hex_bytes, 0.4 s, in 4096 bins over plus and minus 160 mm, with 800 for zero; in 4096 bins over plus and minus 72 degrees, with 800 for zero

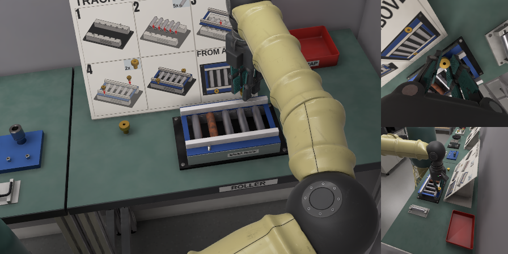R 75 758 797, 0 100 2, 69 2 -73, 22. Camera 1700, -5 74 67, 100 7 0

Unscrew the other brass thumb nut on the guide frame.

8048007E1800800800FEE
